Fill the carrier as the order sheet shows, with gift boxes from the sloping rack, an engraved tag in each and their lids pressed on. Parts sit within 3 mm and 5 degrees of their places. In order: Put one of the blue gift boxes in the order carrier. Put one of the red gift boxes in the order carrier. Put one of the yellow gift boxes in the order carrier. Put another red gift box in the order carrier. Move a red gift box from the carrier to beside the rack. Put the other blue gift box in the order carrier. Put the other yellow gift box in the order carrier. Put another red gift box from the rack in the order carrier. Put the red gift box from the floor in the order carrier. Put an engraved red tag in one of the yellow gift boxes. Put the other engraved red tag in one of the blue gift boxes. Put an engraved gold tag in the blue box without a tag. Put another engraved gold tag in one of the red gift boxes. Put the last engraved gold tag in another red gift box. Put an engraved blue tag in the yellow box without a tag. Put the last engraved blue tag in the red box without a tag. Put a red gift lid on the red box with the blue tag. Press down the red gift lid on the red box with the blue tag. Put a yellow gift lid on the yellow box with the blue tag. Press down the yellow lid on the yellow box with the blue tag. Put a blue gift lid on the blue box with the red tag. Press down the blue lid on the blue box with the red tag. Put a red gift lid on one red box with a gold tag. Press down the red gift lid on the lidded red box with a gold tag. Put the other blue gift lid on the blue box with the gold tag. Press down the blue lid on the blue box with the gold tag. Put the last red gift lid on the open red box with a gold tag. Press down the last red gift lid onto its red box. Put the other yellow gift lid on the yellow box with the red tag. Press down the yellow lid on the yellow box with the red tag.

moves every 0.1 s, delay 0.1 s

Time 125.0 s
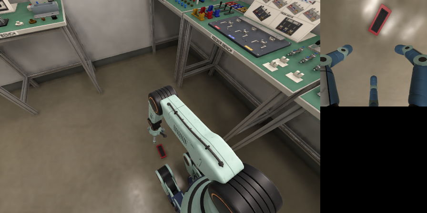C556 R490756349500600500408500460099t500442646i550529647m450529647e502607329 E472556

R504538492
R504532492
R504528493
R504527492
R505527490
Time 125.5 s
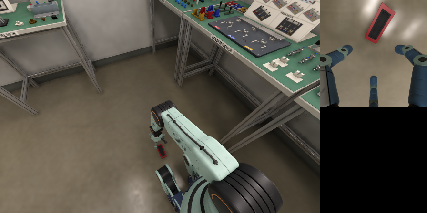C556 R492775345500600500408500460099t500442646i550529647m450529647e504627326 E472556

R505526488
R506525487
R506524487
R507523487
R507522487
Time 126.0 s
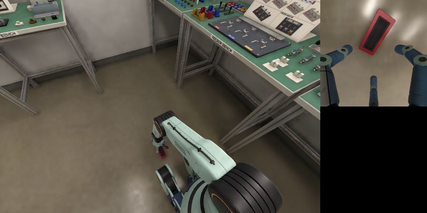C556 R495789338500600500408500460099t500442646i550529647m450529647e506641320 E472556

R505517490
R503511493
R502506496
hold
hold
